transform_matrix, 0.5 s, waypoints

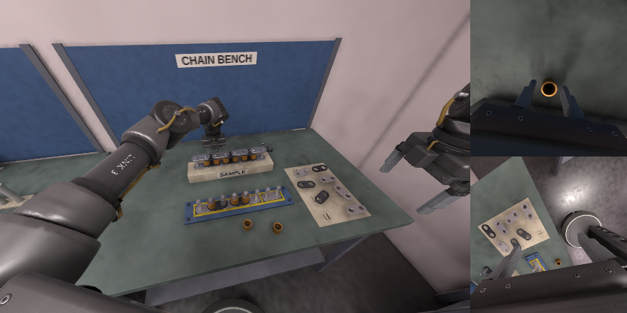R 448 -332 261, 0 0 -100, -98 -18 0, 110. L 729 249 33, 13 5 -99, 39 -92 0, 48. Base. Camera 133 17 563, 74 15 -66, 20 -98 0
right matrix: 0.176 -0.984 0.001 0.448 -0.984 -0.176 0.002 -0.332 -0.002 -0.002 -1.000 0.261; gripper: 0.110
left matrix: 0.914 0.385 0.125 0.729 0.382 -0.923 0.052 0.249 0.136 0.000 -0.991 0.033; gripper: 0.048
base: 0.000 0.000 0.000

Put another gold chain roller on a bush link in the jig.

right matrix: 0.176 -0.984 0.002 0.448 -0.984 -0.176 0.002 -0.332 -0.001 -0.003 -1.000 0.261
left matrix: 0.911 0.393 0.127 0.730 0.389 -0.920 0.056 0.249 0.139 -0.002 -0.990 0.030; gripper: 0.008
